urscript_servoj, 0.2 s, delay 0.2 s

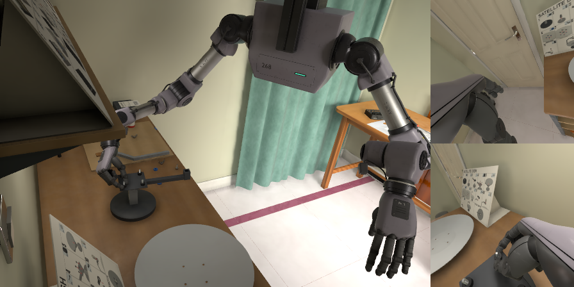R joints 8 33 81 72 -63 3, 493 -362 134, -11 66 -74, 99 0 -16, 3, tips 15 34 124, 21 59 126, 5 44 68, -12 41 60, -27 39 54. L joints -1 43 124 26 -82 33, 461 420 306, 0 0 -100, -98 -20 0, 96, tips 15 12 123, 26 -105 124, 5 -106 125, -16 -106 122, -40 -102 103. Torso joints 630. Base. Camera 1124 346 857, -75 -42 -50, -53 84 9
servoj([0.1334, 0.5767, 1.4127, 1.2627, -1.0973, 0.0484]) # right
rq_move(247) # right
set_thumb([0.015, 0.034, 0.124]) # right
set_index([0.021, 0.059, 0.126]) # right
set_middle([0.005, 0.044, 0.068]) # right
set_ring([-0.012, 0.041, 0.060]) # right
set_little([-0.027, 0.039, 0.054]) # right
servoj([-0.0256, 0.7445, 2.1644, 0.4609, -1.4342, 0.5713]) # left
rq_move(0) # left
set_thumb([0.015, 0.012, 0.123]) # left
set_index([0.026, -0.105, 0.124]) # left
set_middle([0.005, -0.106, 0.125]) # left
set_ring([-0.016, -0.106, 0.122]) # left
set_little([-0.040, -0.102, 0.103]) # left
set_torso([0.630])
set_base([0.000, 0.000, 0.0000])

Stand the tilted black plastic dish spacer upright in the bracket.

servoj([0.1316, 0.5794, 1.4130, 1.2661, -1.0962, 0.0472]) # right
rq_move(243) # right
set_thumb([0.015, 0.033, 0.124]) # right
set_index([0.021, 0.060, 0.126]) # right
set_middle([0.005, 0.044, 0.067]) # right
set_little([-0.028, 0.038, 0.054]) # right
